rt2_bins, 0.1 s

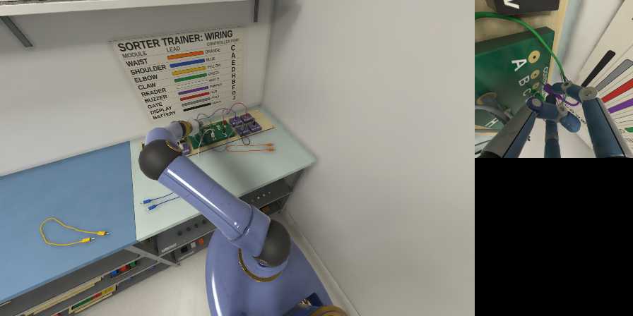R 756 6 78, 70 -45 -56, 47 -31 83, 17, tips 0 27 100, 10 -1 142, -12 1 143. Base. Camera 9 118 654, 57 -28 -77, -44 -90 0

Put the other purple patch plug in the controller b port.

0 129 128 126 129 126 128 250 128 128 128 128 128 128 128 128 128 128 128 128
